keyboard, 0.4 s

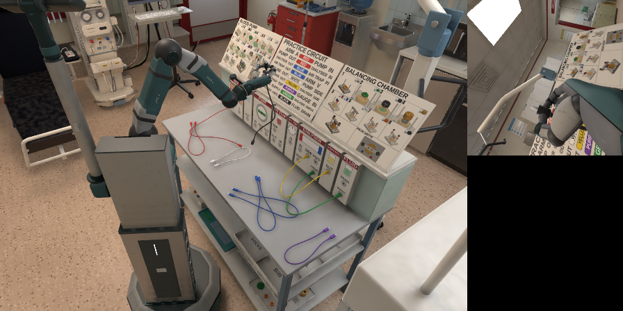R 151 564 1321, 31 -47 83, 94 1 -35, 4, tips 17 32 107, 19 57 108, 6 45 62. Base. Camera 1978, 0 64 77, 100 0 0

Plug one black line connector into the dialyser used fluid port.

> x4
